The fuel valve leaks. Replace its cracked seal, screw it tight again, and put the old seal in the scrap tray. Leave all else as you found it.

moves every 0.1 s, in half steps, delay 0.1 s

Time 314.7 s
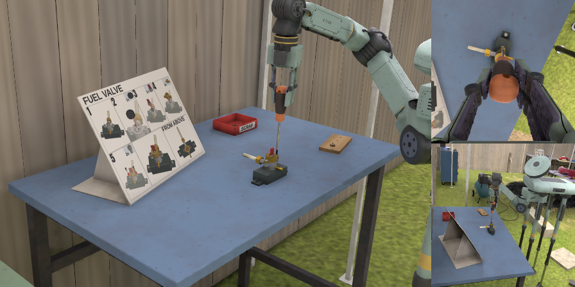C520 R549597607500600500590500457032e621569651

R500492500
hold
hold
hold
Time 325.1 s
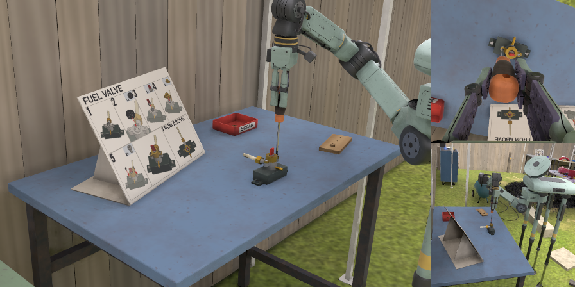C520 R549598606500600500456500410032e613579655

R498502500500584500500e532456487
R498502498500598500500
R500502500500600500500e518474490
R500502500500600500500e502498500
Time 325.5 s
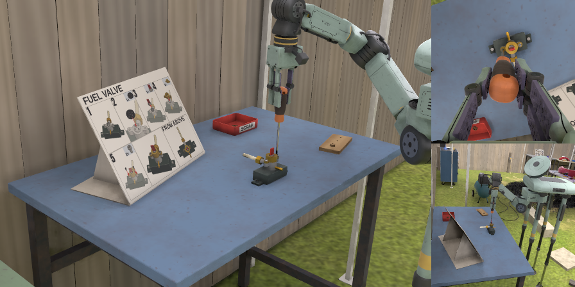C520 R549598606500600500411500454032e619571652

R500502500500598500500e502498500
R500502500500598500500e502498500
R500504500500602500500e498504502
R498504502500600498500e498504500
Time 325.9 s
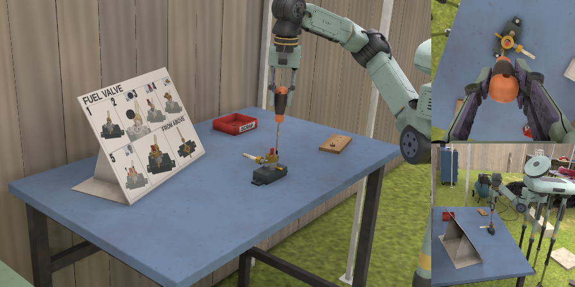C520 R549598606499600500404499529032e620570652

R498504502500598498500e500502500
R500504500500600500500e500502502
R500502500500598500500e502500502
R500502500500600500500e500502502
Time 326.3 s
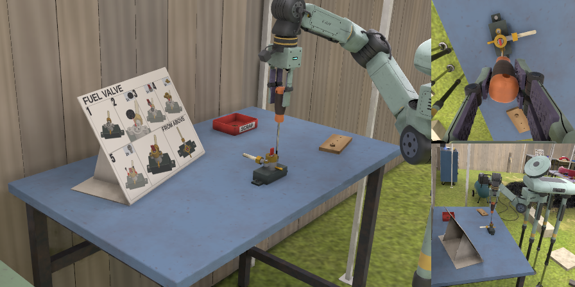C520 R549598607500600500450500586032e620570652

R500502500500602500500e497508505
R500502500500600500500e502500502
R500502500500600500500e504498499
R500502500500600500500e500504502
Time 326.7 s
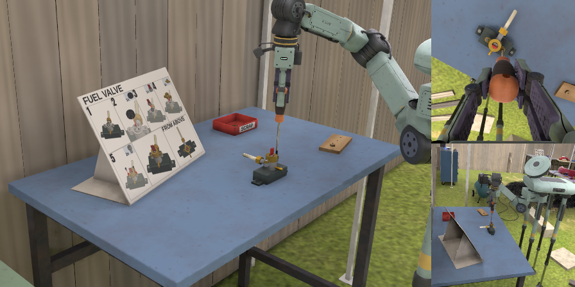C520 R549598607500600500524500597032e620570652

R500502500498600500500e497508505
R500502500498600500500e504500501
R502502500500600500500e504500501
R502502500500602500500e498504502
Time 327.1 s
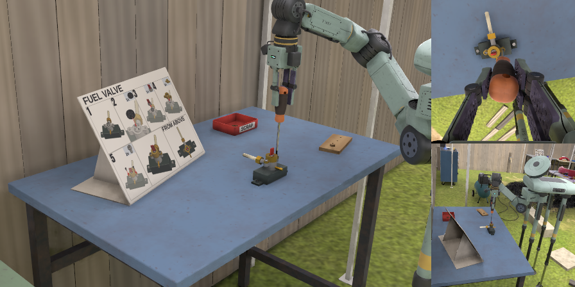C520 R549598607500600500584500554032e620570652

R500502500500600500500e498504502
R500502500500600500500e500502502
R500502500500594500500
R500502500500574500500e518476490
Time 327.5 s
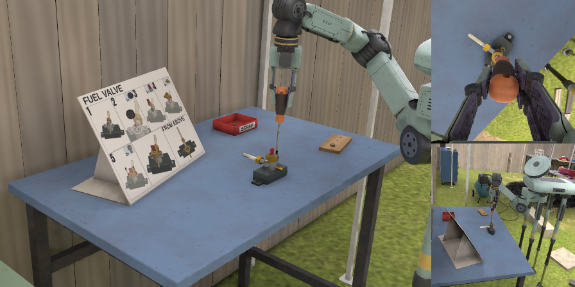C520 R549598607500600500598500481032e620570652

R500502500500546500500
R500500500500518500500
R500498500500496500500
R500496500500490500500
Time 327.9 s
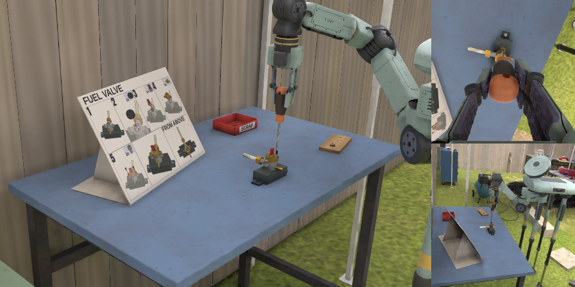C520 R549598607500600500589500454032e623566650

R500494500500494500500
R500492500
R500492500500498500500
R500494500
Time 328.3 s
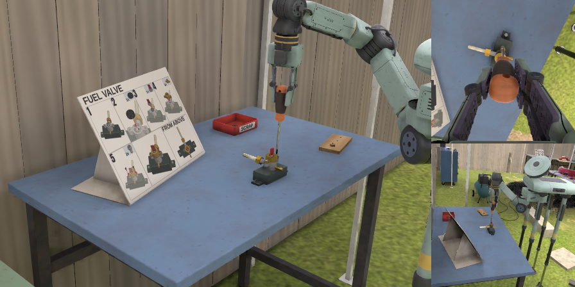C520 R549597607500600500591500458032e623566650

hold
hold
hold
R500500500500458500500
R500500500500414500500
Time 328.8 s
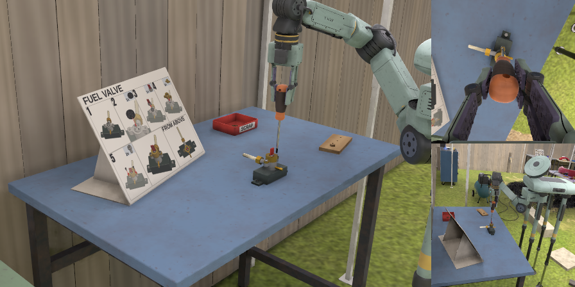C520 R549597607500600500591500458032e623566650

R498500500500398500500e459552519
R498500500500398500500
R498500500500398500500e469538509
R500500500502398500500e484518503
